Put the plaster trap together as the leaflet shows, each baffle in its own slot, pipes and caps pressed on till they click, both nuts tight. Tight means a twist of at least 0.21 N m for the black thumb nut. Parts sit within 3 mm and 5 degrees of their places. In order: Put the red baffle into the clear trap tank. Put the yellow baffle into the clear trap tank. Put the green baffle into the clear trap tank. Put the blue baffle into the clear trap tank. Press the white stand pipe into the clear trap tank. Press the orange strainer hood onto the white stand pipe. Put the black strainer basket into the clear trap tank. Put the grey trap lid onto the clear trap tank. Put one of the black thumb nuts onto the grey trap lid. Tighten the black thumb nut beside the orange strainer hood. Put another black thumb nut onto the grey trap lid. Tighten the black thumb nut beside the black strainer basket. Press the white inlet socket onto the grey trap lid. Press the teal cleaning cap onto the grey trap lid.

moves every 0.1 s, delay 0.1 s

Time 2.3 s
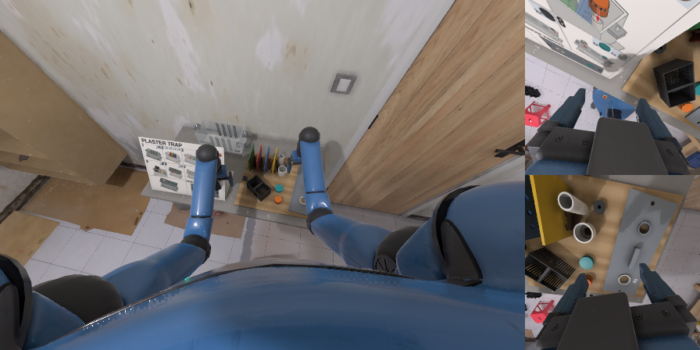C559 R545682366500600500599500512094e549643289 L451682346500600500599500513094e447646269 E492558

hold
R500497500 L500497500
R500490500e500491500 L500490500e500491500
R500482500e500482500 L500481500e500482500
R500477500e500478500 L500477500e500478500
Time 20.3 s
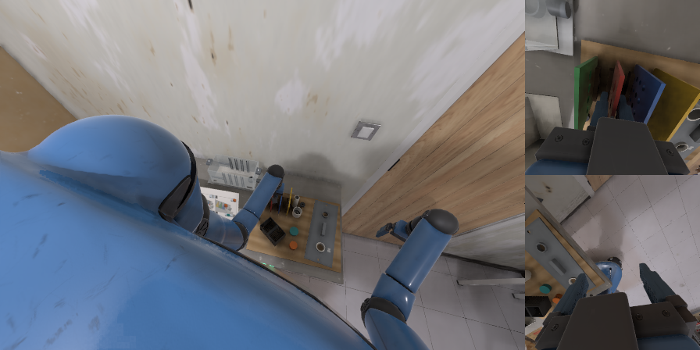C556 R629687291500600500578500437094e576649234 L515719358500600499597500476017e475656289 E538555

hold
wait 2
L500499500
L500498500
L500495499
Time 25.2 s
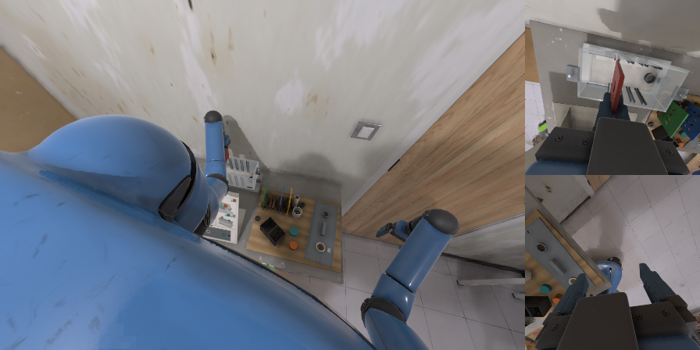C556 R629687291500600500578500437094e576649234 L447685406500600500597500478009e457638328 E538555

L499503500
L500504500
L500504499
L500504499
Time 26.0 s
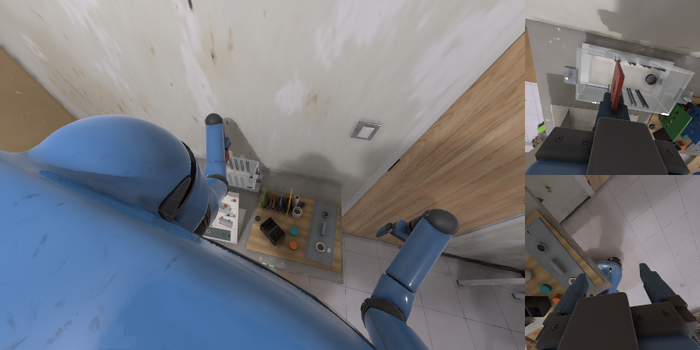C556 R629687291500600500578500437094e576649234 L447689406500600500597500478009e457639327 E538555

L500505500
L500505500
L500504500
L500505499
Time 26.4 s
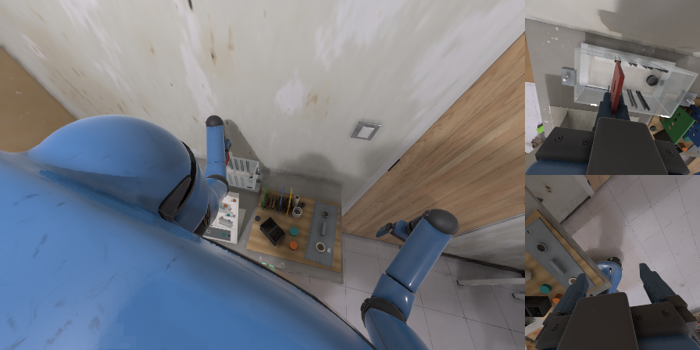C556 R629687291500600500578500437094e576649234 L447691406500600500597500478009e457639327 E538555

L500505499
L500505500
L500504500
L500504500
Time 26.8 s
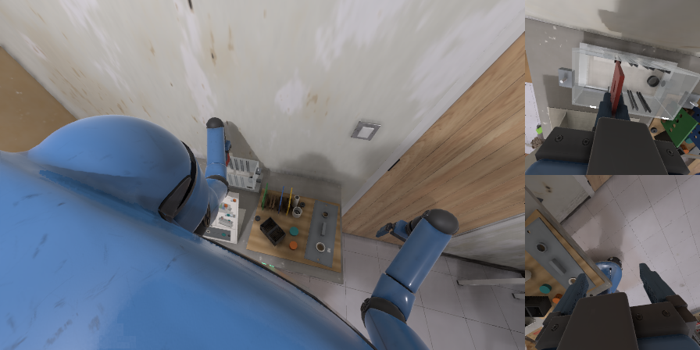C556 R629687291500600500578500437094e576649234 L447693406500600500597500477009e457639327 E538555

L500505500
L499505500
L500504500
L500504500
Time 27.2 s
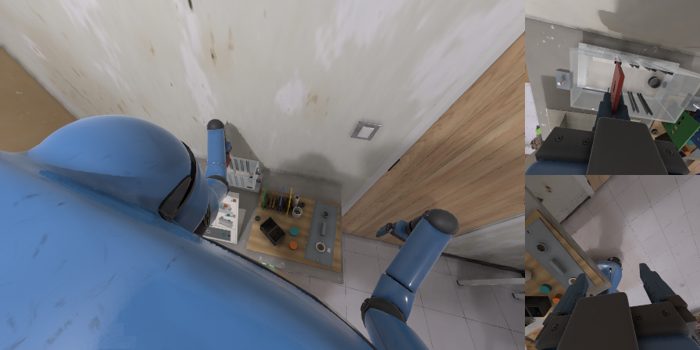C556 R629687291500600500578500437094e576649234 L447696406500600500597500477009e458639327 E538555

L500505499
L499505499
L499505500
L500504500
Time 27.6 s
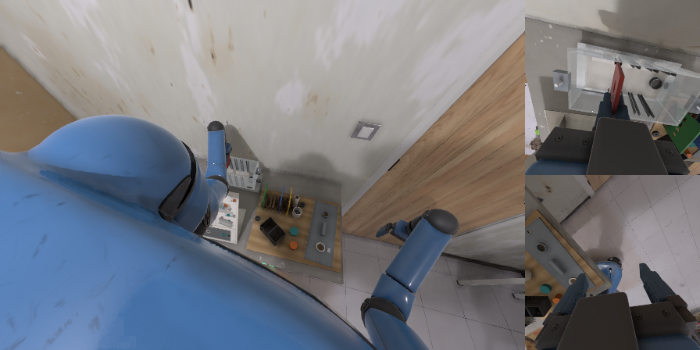C556 R629687291500600500578500437094e576649234 L447699406500600500597500477009e457639327 E538555

L500504500
L500505499
L500505500
L500505500
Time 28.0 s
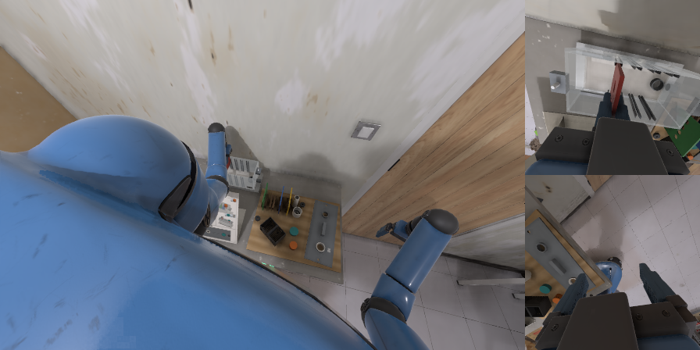C556 R629687291500600500578500437094e576649234 L447701406500600500597500478009e458639327 E538555

L500505500
L500505500
L500504500
L500504500
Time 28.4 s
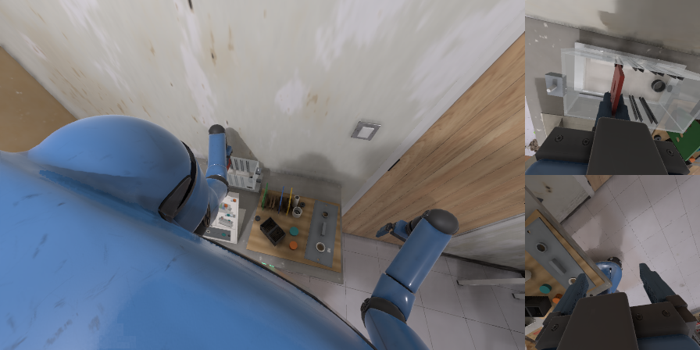C556 R629687291500600500578500437094e576649234 L447703406500600500597500477009e458639327 E538555

L500505499
L500505500
L500505500
L500504500
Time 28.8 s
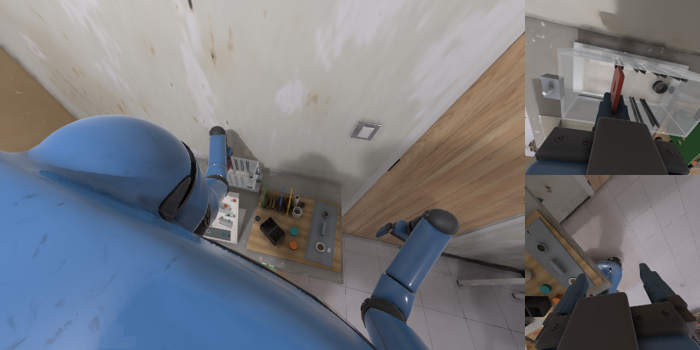C556 R629687291500600500578500437094e576649234 L447706406500600500597500478009e458639327 E538555

L500505499
L500505500
L500505500
L500504499
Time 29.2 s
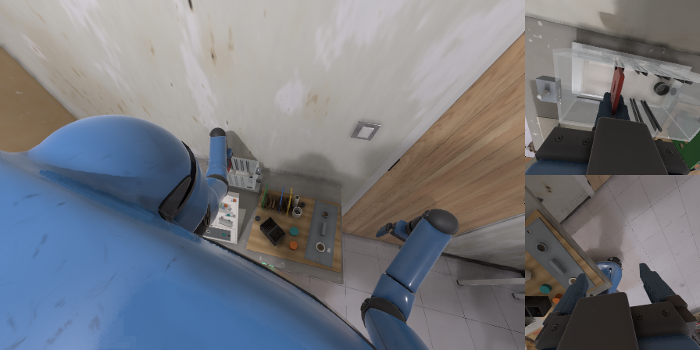C556 R629687291500600500578500437094e576649234 L447708406500600500597500478009e458639328 E538555

L500504499
L500505500
L500505500
L500505499
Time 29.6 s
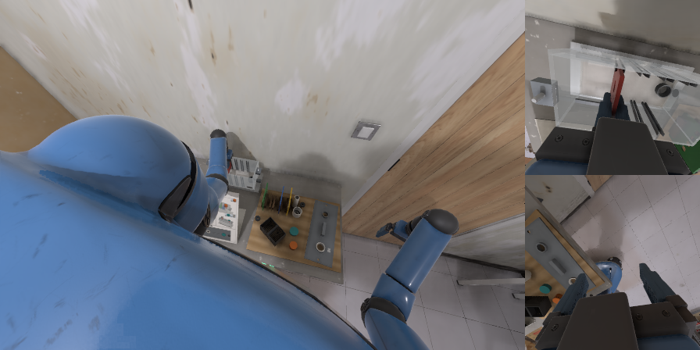C556 R629687291500600500578500437094e576649234 L447710406500600500597500478009e457638328 E538555

L500505500
L500505500
L500504500
L500504500
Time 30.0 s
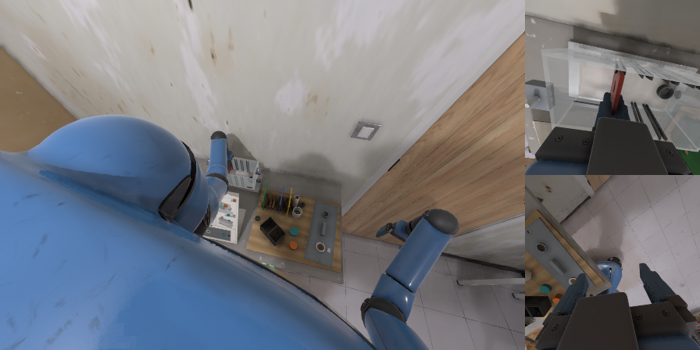C556 R629687291500600500578500437094e576649234 L447713406500600500597500477009e457638329 E538555

L500505499
L500505499
L500505500
L500504500
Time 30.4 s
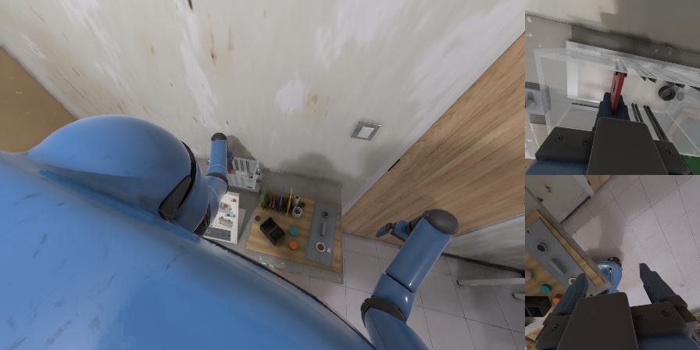C556 R629687291500600500578500437094e576649234 L447715406500600500597500477009e457637329 E538555

L500504500
L500505500
L500505500
L500504500
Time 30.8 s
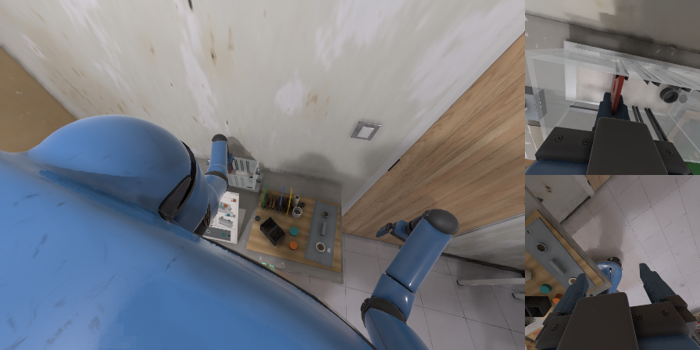C556 R629687291500600500578500437094e576649234 L447718406500600500597500478009e457637330 E538555

L500503499
L500504499
hold
L500500500
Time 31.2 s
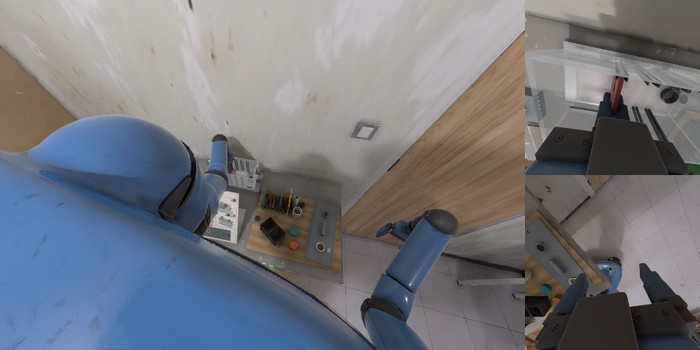C556 R629687291500600500578500437094e576649235 L447718407500600500597500477009e457636331 E538555

hold
hold
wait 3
L500500499500500500514
L500500499500501500509
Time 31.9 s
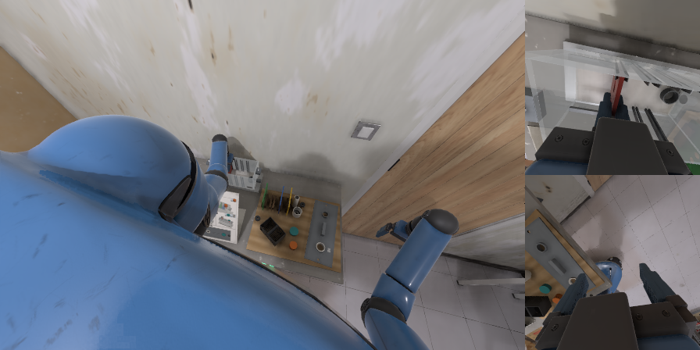C556 R629687291500600500578500437094e576649234 L447718407500600500597500477009e457636331 E538555

hold
hold
hold
hold
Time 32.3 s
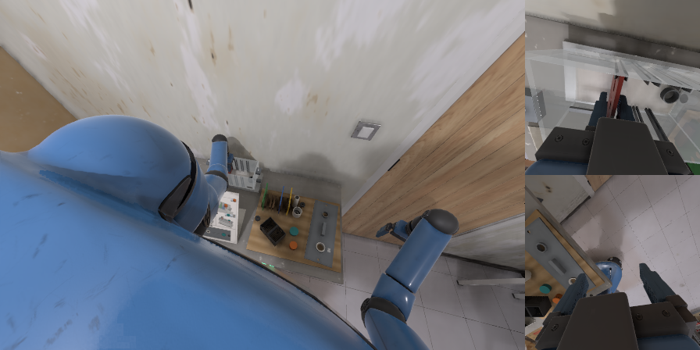C556 R629687291500600500578500437094e576649234 L447718406500600500597500477023e457636330 E538555

hold
hold
L500500500500500500505
hold
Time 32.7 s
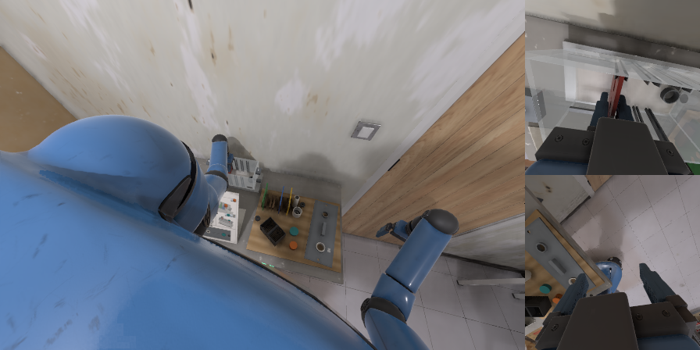C556 R629687291500600500578500437094e576649234 L447718406500600499597500477018e457636330 E538555

hold
L500499500
L500497499
L500494499
L500490499
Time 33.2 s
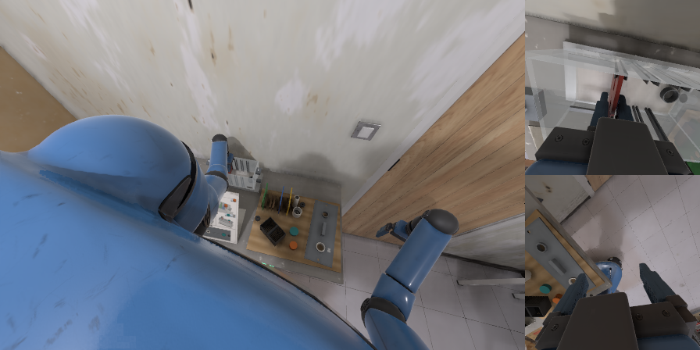C556 R629687291500600500578500437094e576649234 L447717406500600499597500477018e457637330 E538555

L500484500
L499479500
L500476500
L502477498
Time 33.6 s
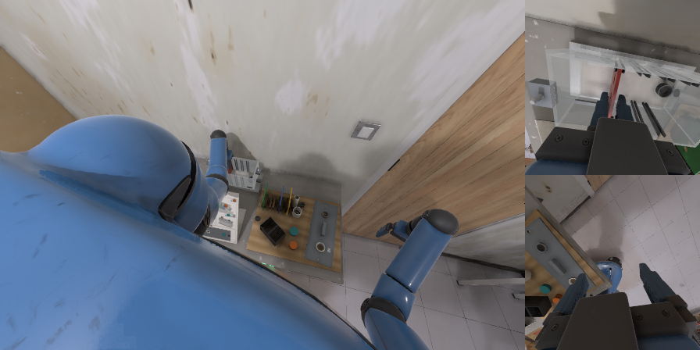C556 R629687291500600500578500437094e576649234 L447709406500600500597500477018e457638328 E538555

L506478497
L512481494
L520486490
L527491486
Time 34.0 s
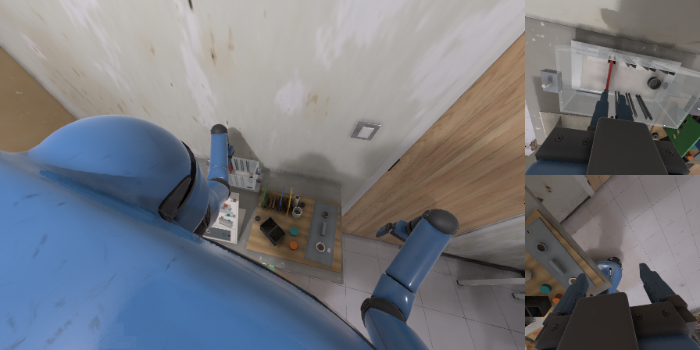C556 R629687291500600500578500437094e576649234 L451700404500600500597500477018e459641325 E538555

L533493482
L536494480
L538495481
L538496482
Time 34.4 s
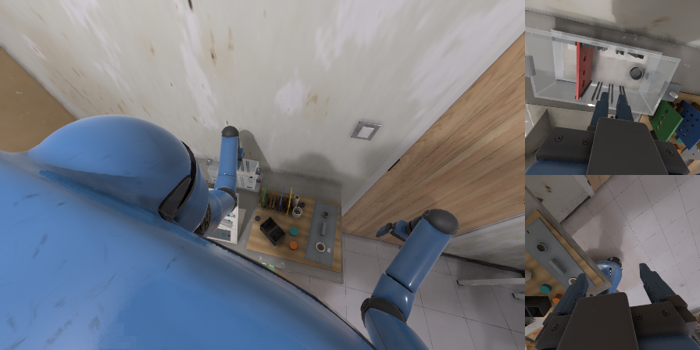C556 R629687291500600500578500437094e576649234 L466697396500600500597500477018e465646317 E538555

L538496482
L537496481
L537497480
L537498478
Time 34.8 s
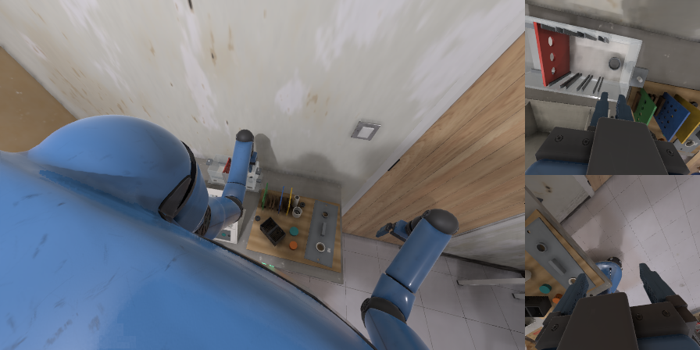C556 R629687291500600500578500437094e576649234 L483696388500600500597500477018e470649310 E538555

L536499477
L535501475
L535502475
L535502476
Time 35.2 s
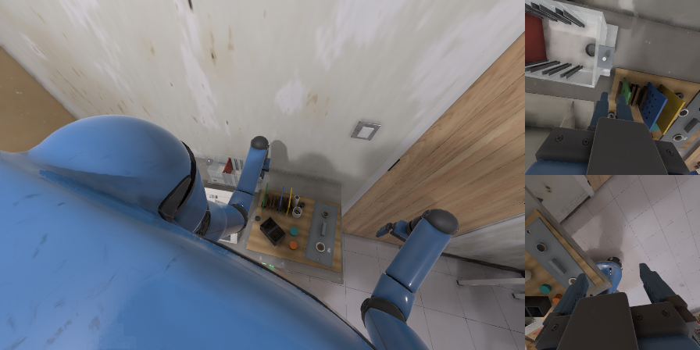C556 R629687291500600500578500437094e576649234 L499696377500600500597500477018e474652303 E538555

L535502476
L535502475
L534502474
L534502475
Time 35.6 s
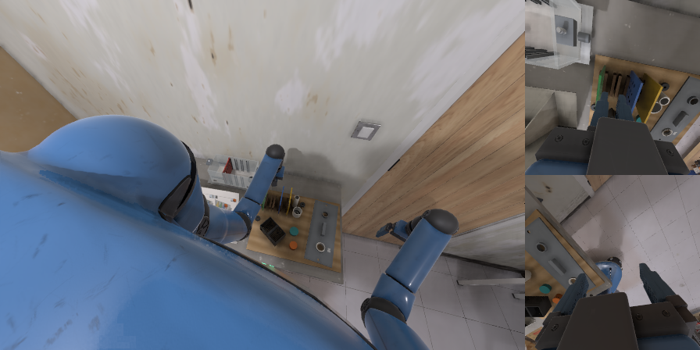C556 R629687291500600500578500437094e576649234 L515697366500600500597500477018e478653297 E538555

L534503476
L531505478
L527507481
L522509485
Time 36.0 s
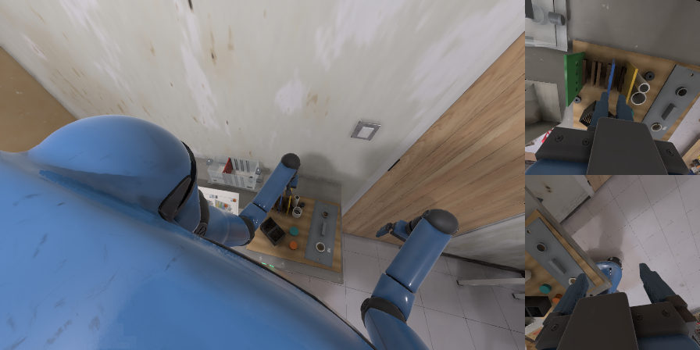C556 R629687291500600500578500437094e576649234 L529698356500600500597500477018e481654294 E538555

L515512490
L510512494
L505510497
L502506499
